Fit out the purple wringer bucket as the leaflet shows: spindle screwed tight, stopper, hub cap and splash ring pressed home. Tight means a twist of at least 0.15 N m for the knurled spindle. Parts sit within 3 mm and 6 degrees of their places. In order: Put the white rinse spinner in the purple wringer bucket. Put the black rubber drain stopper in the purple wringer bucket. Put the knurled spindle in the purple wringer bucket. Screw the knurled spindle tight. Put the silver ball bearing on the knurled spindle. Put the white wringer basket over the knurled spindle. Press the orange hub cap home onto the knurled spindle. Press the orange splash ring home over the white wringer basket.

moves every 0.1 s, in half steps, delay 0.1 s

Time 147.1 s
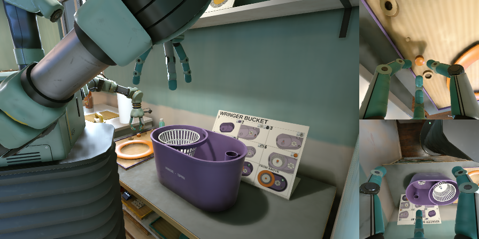C517 R492516379500600500477500597142t500418647i571541647m429541647e495484314 L430619580500600500577500436037t500527647i523487646m477487646e383533535

hold
hold
L499496496
L498494494
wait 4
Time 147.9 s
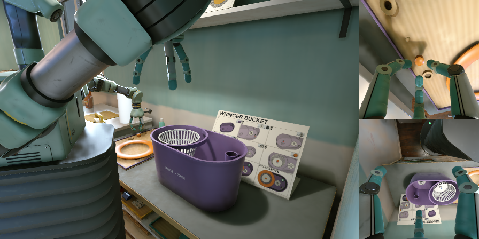C517 R492516379500600500477500597142t500418647i571541647m429541647e495484314 L430619580500600500577500436037t500527647i523487646m477487646e382533535

L499512496
L498526494
L496542493
L496550493
L495546495
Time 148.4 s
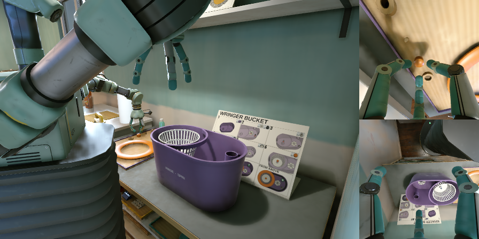C517 R492516379500600500477500597142t500418647i571541647m429541647e495484314 L430622579500600500577500436037t500527647i523487646m477487646e384533535

L497538497
L496524499
hold
hold
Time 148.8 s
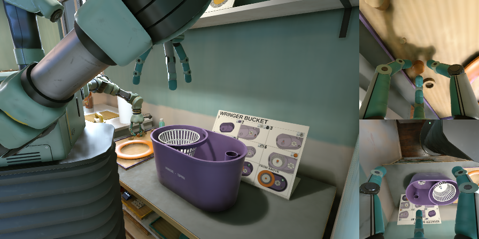C517 R492516379500600500477500597142t500418647i571541647m429541647e495484314 L430629579500600500577500436037t500527647i523487646m477487646e387535535

hold
hold
Lt500495500i497502500m503501500
Lt500494500i496502500m504502500
Lt500494500i496502500
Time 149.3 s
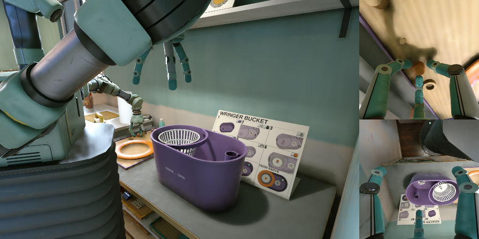C517 R492516379500600500477500597142t500418647i571541647m429541647e495484314 L430630579500600500577500436036t500526647i523487646m477487646e387535535

Lt500495500i496502500m504502500
Li496502500m504502500
Lm504502500
Lt500495498i495503498m505503498
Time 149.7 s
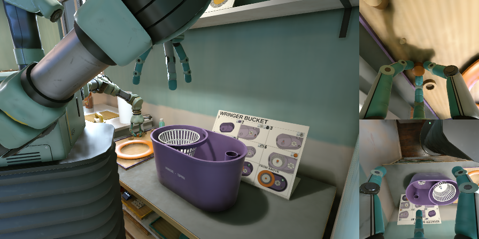C517 R492516379500600500477500597142t500418647i571541647m429541647e495484314 L430630579500600500577500436025t500519647i518489647m481489646e387535535

Lt500490495i489506494m510506494
Lt500489495i487508493m512507493
hold
Lt500489495i486508493m513508494
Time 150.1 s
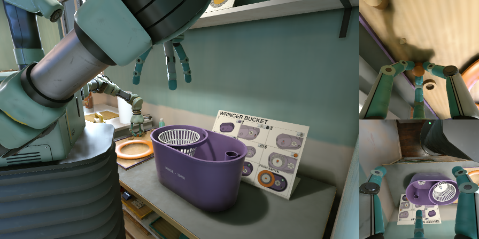C517 R492516379500600500477500597142t500418647i571541647m429541647e495484314 L430630579500600500577500436021t500517646i517490646m483490645e387535535

Li485508492m513508493
Lt500488494
hold
hold
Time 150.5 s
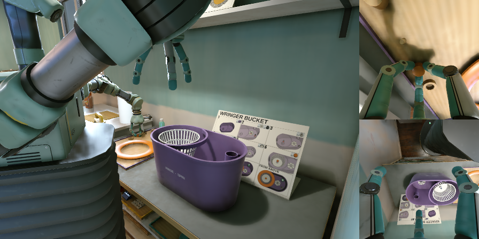C517 R492516379500600500477500597142t500418647i571541647m429541647e495484314 L430630579500600500577500436021t500517646i517491646m484490645e387535535

L499480496
L500462494
L509432481500504500500
L518410466498508501500
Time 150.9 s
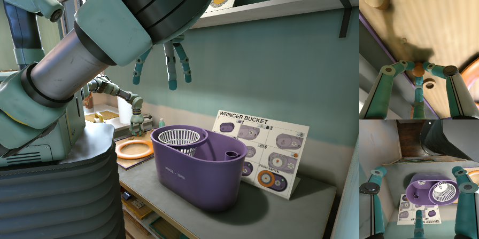C517 R492516379500600500477500597142t500418647i571541647m429541647e495484314 L430628579500600500577500436021t500517646i517490646m483490645e386534535

L533394445500510500500
L542388428500510500500
L552388411500510500500
L556390401500508500500
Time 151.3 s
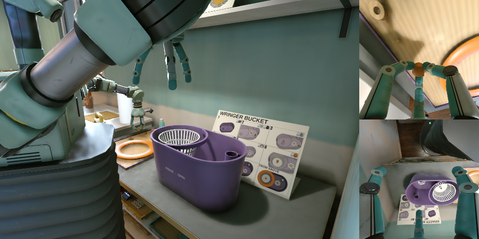C517 R492516379500600500477500597142t500418647i571541647m429541647e495484314 L434615573500600500574500432021t500517646i517490646m483490645e379533534

L559396392500508500500
L562404387500508500500
L563410383500508500500
L562416379498508501500
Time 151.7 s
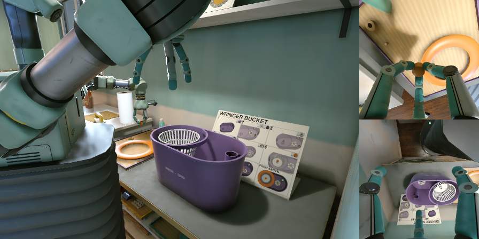C517 R492516379500600500477500597142t500418647i571541647m429541647e495484314 L443599557500600500571500429021t500517646i517490646m483490645e376532534

L562422379498508501500
L563426377498508501500
L568432373
L572440370500506500500
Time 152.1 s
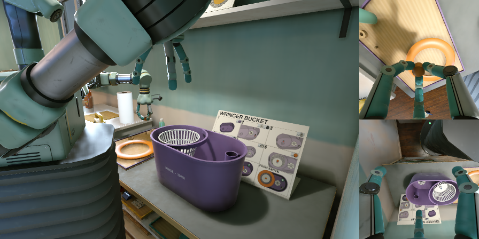C517 R492516379500600500477500597142t500418647i571541647m429541647e495484314 L453587539500600500567500426021t500517646i517490646m483490645e382529535

L572446370500508500500
L572452372500508500500
L574456371498508501500
L578458368498508501500e622460485
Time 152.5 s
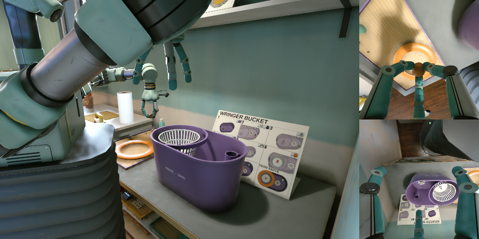C517 R492516379500600500477500597142t500418647i571541647m429541647e495484314 L464579520500600500565500424021t500517646i517490646m483490645e395525535

L579462366500508500500
L580466363500508500500
L578472362500508500500
L576478363500508500500
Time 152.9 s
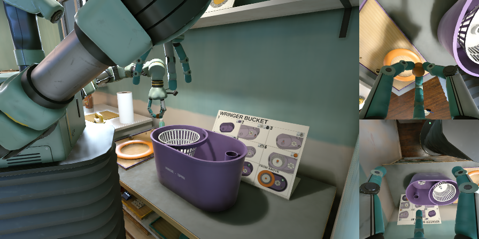C517 R492516379500600500477500597142t500418647i571541647m429541647e494484315 L476573500500600500561500421021t500517646i516490646m483490645e414519533

L576490363498508501500
L576502363498508499500t500490495
L575518365498510499500
L572532370499512498500
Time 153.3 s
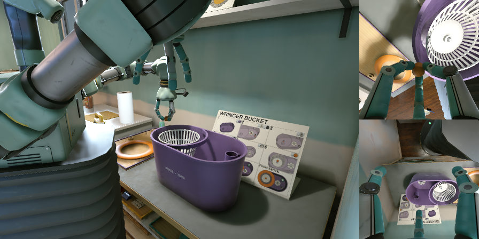C517 R492516379500600500477500597142t500418647i571541647m429541647e494484315 L488571480499600500558501419021t500517646i516490646m484490645e435516525

L562550387499512498500
L551562407499512498500
L532566435
L516560460500508500500
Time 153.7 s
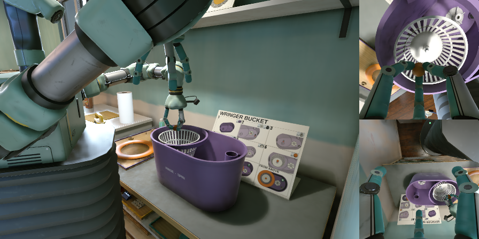C517 R493516379500600500477500597142t500418647i571541647m429541647e494484315 L499578462499600500553500415021t500517646i516490646m484490645e452519514

L505540480
hold
L499506496
L499500498499500498500
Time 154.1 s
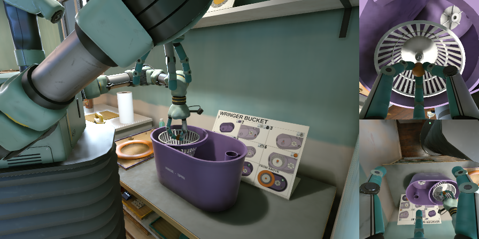C517 R492516379500600500476500597142t500418647i571541647m429541647e494484315 L501585457499600500550501413021t500517646i516490646m484490645e456523511

hold
L498498499
hold
L498500499
L495516497501500498500
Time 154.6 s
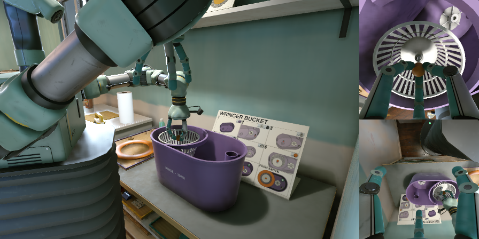C517 R493516379500600500477500597142t500418647i571541647m429541647e494484315 L501586456500600500550500413021t500517646i516490646m484490645e456524511

L495534495501500496500i485509491m514507493
L495550495
L495556497501500496500
L498552499
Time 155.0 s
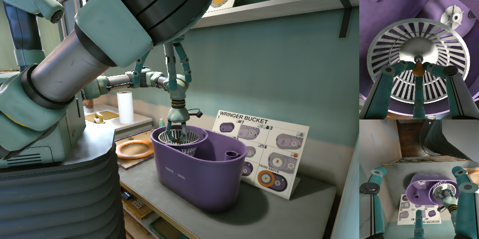C517 R492516379500600500477500597142t500418647i571541647m429541647e494484315 L501590456501600500550500414020t500517646i516491645m484490645e456526511

L498544501
L498532501
L498524501
L498516499
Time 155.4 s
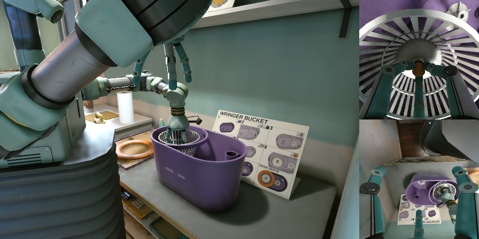C517 R493516379500600500477500597142t500418647i571541647m429541647e494484315 L501598456502600501550499414020t500517646i516491645m484490645e456531511

L498512499
L498512499
L498512499
hold
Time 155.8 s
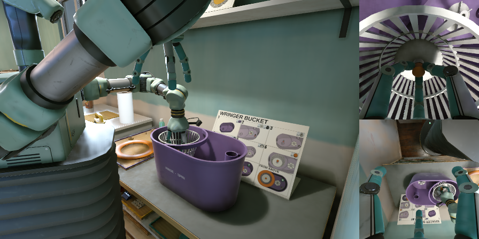C517 R492516379500600500476500597142t500418647i571541647m429541647e494484315 L501599456503600501550499414020t500517645i517491645m484490645e456532511

hold
Lt500490496i485509493m512508494
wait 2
L498504499
L498498499
L496494499
L496492499
L496492499
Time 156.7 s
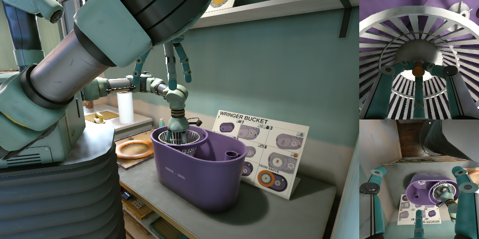C517 R492516379500600500477500597142t500418647i571541647m429541647e494484315 L501599456503600501550499414020t500517646i517491645m484490645e456532511

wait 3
L498494499
hold
hold
L498496499
hold
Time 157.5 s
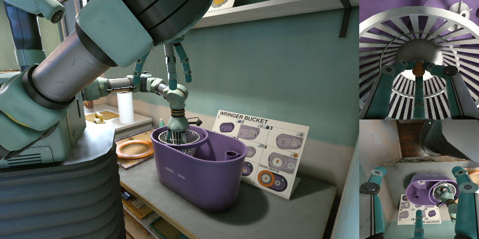C517 R493516379500600500477500597142t500418647i571541647m429541647e494484315 L501599456503600501550499414021t500517646i517491646m484491645e456532511

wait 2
Lt500493497i490505495m508505496
Lt500499499i498501499m501501499
Lt500501500i501499500m499499500
Lt500502500i502499500m498499500
Lt500503500i503498500m497498500
Lt500508500i505497500m495497500
Li505497500m495497501
hold
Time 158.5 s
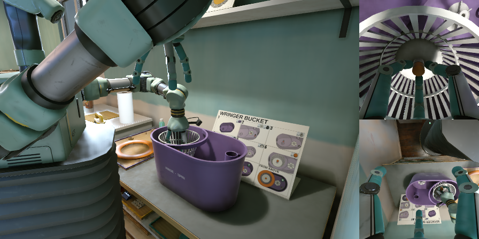C517 R492516379500600500477500597142t500418647i571541647m429541647e494484315 L501598456503600501550499414033t500524646i522488646m479488646e456531511

Lt500502500m498499501
Lt500501500
L498490499
L498472499
L494446502
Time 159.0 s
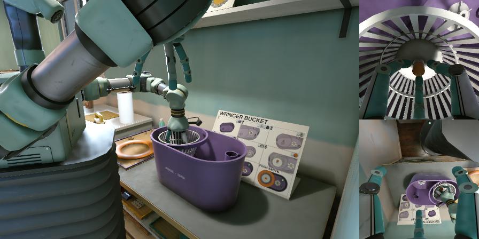C517 R493516379500600500477500597142t500418647i571541647m429541647e494484315 L501598456502600501550499414039t500528646i524487646m477486647e456531511

L486416510
L473396524
L453390546501500502500
L435396566
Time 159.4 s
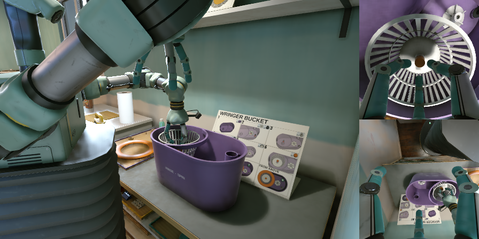C517 R493516379500600500477500597142t500418647i571541647m429541647e494484315 L500589457503600501550499413039t500528646i524487646m477486647e455525513

L417412581
L407430592
L401452598
L395470602
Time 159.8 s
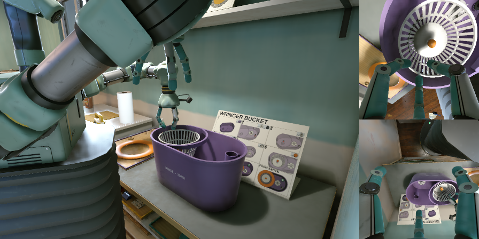C517 R492516379500600500476500597142t500418647i571541647m429541647e494484315 L489574469502600501550499413039t500528646i524487646m477486647e441517521

L392486603499500502500
L390500603
L390516603
L392530603
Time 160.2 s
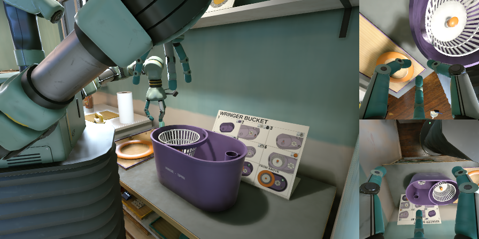C517 R492516379500600500477500597142t500418647i571541647m429541647e494484315 L473571485502600500550499413039t500528646i524487646m477486647e419517531

L395544602501500502500
L399554599
L402562596
L405572591
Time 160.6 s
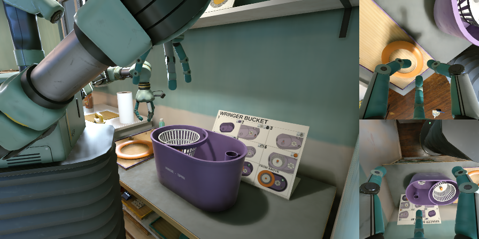C517 R492516379500600500477500597142t500418647i571541647m429541647e494484315 L458577501502600500550499413039t500528646i524487646m477486647e395525535

L414584586
L420596578501500502500
L429610567
L440616554
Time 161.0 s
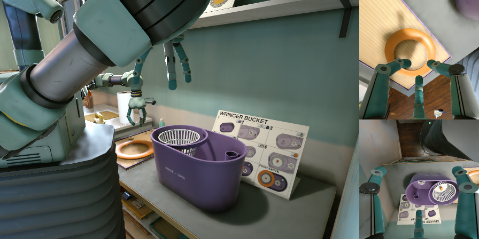C517 R492516379500600500477500597142t500418647i571541647m429541647e494484315 L444589515501600499550499414039t500528646i524487646m477486647e376532534

L453616540502500501500e463518487
L466606528
L480586516
L488562508
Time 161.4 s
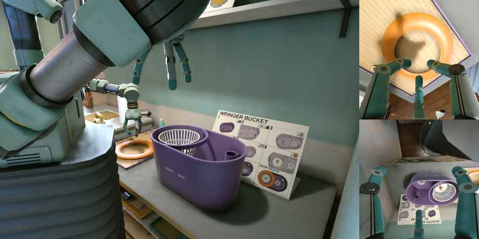C517 R492516379500600500477500597142t500418647i571541647m429541647e494484314 L436607523500600500550500414039t500528646i524487646m477486647e368535532

hold
hold
hold
hold
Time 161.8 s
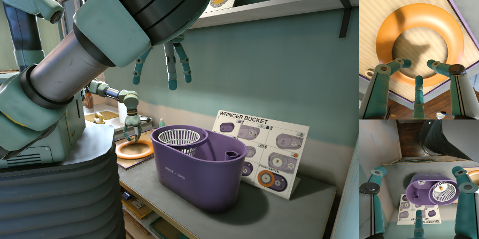C517 R492516379500600500477500597142t500418647i571541647m429541647e494484315 L435615524500600500550500413039t500528646i524487646m477486647e368535532

hold
L499510496t500507500i506496500m493496500
L501524496t500516500i513492500m486492500
L500542494t500523500i519488500m480488500
L502554493t500525500i523487500m477487500
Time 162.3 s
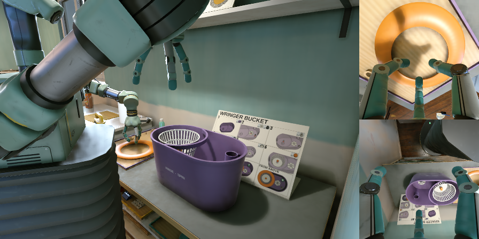C517 R492516379500600500477500597142t500418647i571541647m429541647e494484315 L435617524500600500550500414052t500535647i529483646m471483647e369535532

L500558494t500525500i524486500m476486500
L499554496t500517500
L498544499
L498534499
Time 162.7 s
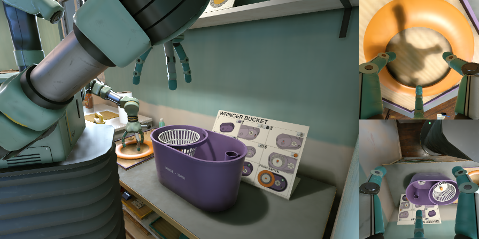C517 R492516379500600500477500597142t500418647i571541647m429541647e494484315 L436626523500600500550500414113t500565647i556468647m444468647e373535533

L498520499
hold
hold
hold
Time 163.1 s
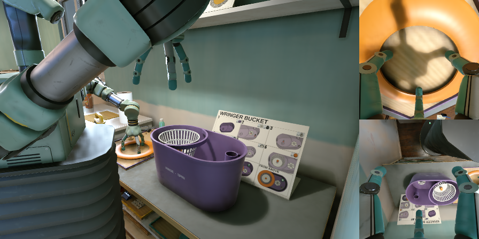C517 R492516379500600500476500597142t500418647i571541647m429541647e494484315 L435630523500600500550500413120t500567647i559466646m441466647e375535533

hold
Lt500508500i506496500m494497500
Lt500509500i510494500m490494499
hold
Lt500505500m495497500
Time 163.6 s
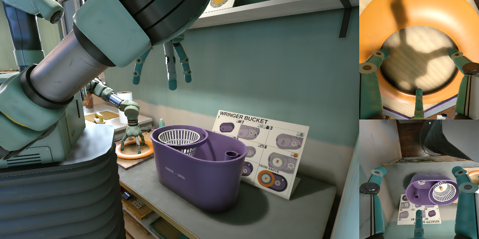C517 R492516379500600500477500597142t500418647i571541647m429541647e494484315 L435631523500600500550500413136t500575647i566462647m434462647e375536534

Lt500504500
Li503499499
Lt500505499m497498499
L499498498500500500500t500505498i504498499m496498498
Lt500506498
Li504497499m495497498
Lt500506497i505497498m495497498
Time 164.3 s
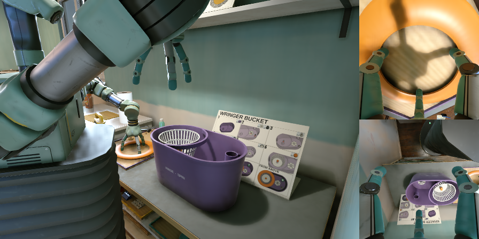C517 R492516379500600500477500597142t500418647i571541647m429541647e494484315 L435630524500600500550500413138t500577647i567462648m433462648e375535533

Lt500507497
Li506496497m494496497
Lt500508497
Lm493495497
L497490497t500509497i507495497
L497476497m493494497
L499450496i508495496m492494496
L501422498t500510497i508494496
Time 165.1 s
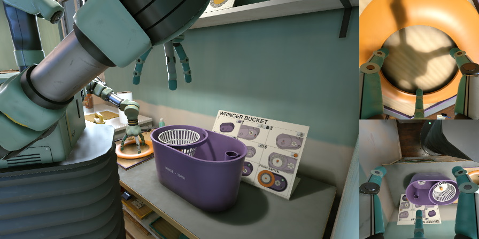C517 R493516379500600500477500597142t500418647i571541647m429541647e494484315 L435629523500600500550500413138t500577647i567462648m433462648e375535533

L504396493t500510496m491493495
L510374485i509493495
L520362474m490492495
L531356462i509492495
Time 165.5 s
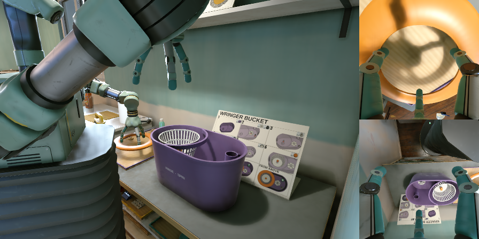C517 R492516379500600500477500597142t500418647i571541647m429541647e494484314 L436614523500600500550500413138t500578647i567462648m433462647e370535532

L541360453i510492495m490491495
L549366445
L555372437t500510496m489491494
L559380430t500510497i511492495
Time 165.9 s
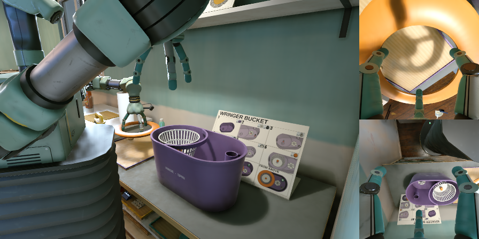C517 R492516379500600500477500597142t500418647i571541647m429541647e494484314 L443593516500600500550500413138t500577647i567461647m433462648e373533533

L565388422t500510497i511492494
L574396417t500510497i512492494m488491493e624448507
L582406413m487491493e635442502
L585416410t500510496e639438492
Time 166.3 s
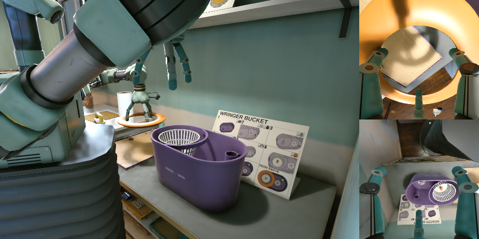C517 R492516379500600500477500597142t500418647i571541647m429541647e494484315 L453577504500600500550500413138t500576648i567461647m433461647e388528535

L588424407i512492493m486491493
L591434400t500511496i513492493
L596440397
L597446394m485492493
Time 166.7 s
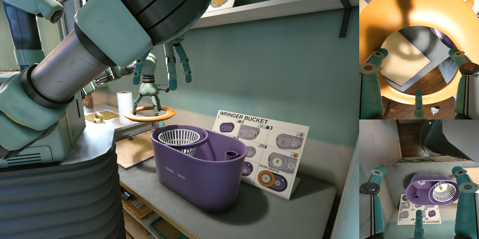C517 R493516379500600500476500597142t500418647i571541647m429541647e494484315 L467566491499600500550500414138t500575648i567460647m433460647e409519533

L599456394i514493493
L603468392m485492492
L603482394i515493493m484492492
L600500395
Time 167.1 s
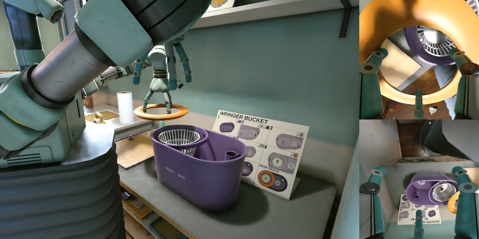C517 R492516379500600500477500597142t500418647i571541647m429541647e494484315 L483560475499600500550500414138t500576648i567460647m433461647e431512525

L589518403t500512496i516493493
L578534416t500512495m483491491
L559544436
L539546460
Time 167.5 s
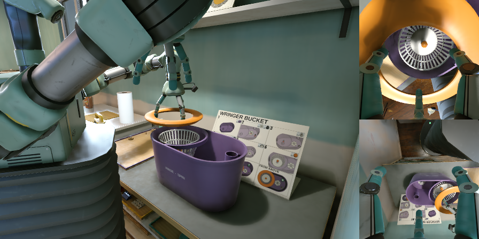C517 R493516379500600500477500597142t500418647i571541647m429541647e494484315 L497563460499600500550501414138t500576647i567461648m433461648e449512514

L521540478i517492491m482490490
hold
Lt500511496
Lm481490489
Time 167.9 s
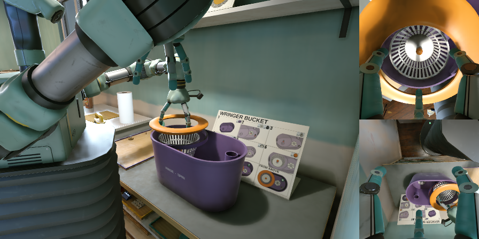C517 R493516379500600500476500597142t500418647i571541647m429541647e494484315 L501569457499600500550500414138t500576647i567461648m433461648e455515510

Li518492490
Lm480490489
Lt500510497i518491490
L498506499i519491490
L498522499m479489489
L498540499t500510497
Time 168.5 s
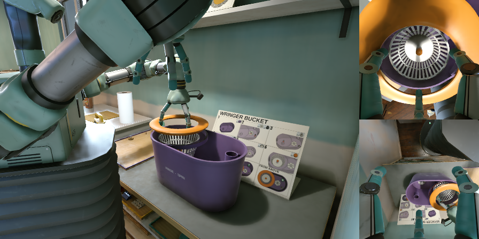C517 R493516379500600500477500597142t500418647i571541647m429541647e494484315 L501569457500600500550500413138t500576647i567461647m433461647e455516510

L498550499
L499550498i520492490m479489488
L498544499i521492490m478490488
L498534499t500511496
